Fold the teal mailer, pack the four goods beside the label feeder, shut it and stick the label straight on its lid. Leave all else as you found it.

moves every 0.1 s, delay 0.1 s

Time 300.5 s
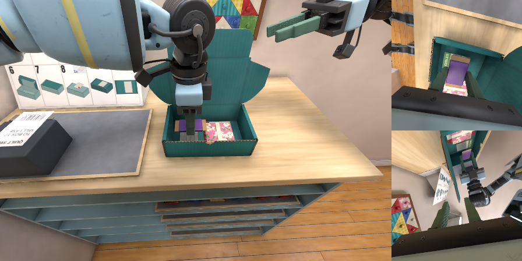C545 R540522344405532495504495400036e619534281 L497568322500600500496500600041e428509287 E497546

L499510500
L499513500
L498513500
L499512500
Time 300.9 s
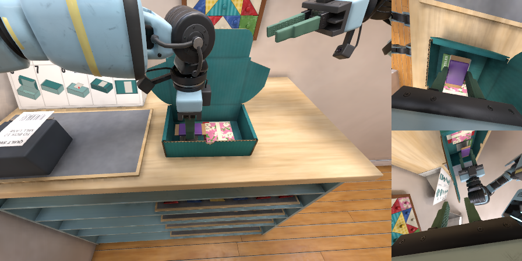C545 R540522344405532495504495400036e619534281 L497573322499600500496500600041e428510288 E497546

L500510501
L500510501
L500509500
L500506500
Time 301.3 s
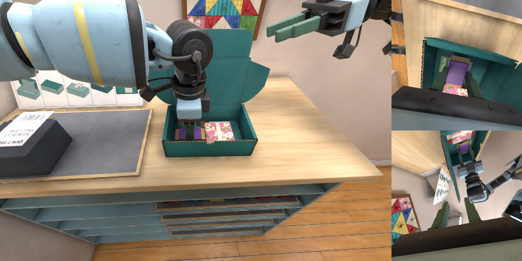C545 R540522344405532495504495400036e619534281 L497577322499600500496500600041e428513288 E497546

L500502500
hold
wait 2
L500501500
hold
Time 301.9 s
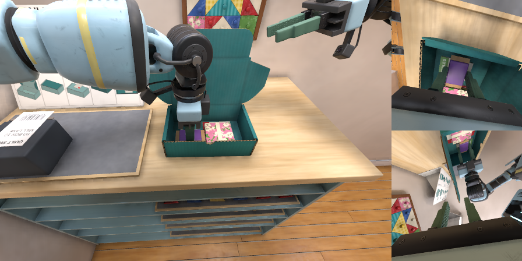C545 R540522344405532495504495400036e619534281 L497578322499600500496500600041e428513289 E497546

L500502500
L500502500
L500502500
L500501500
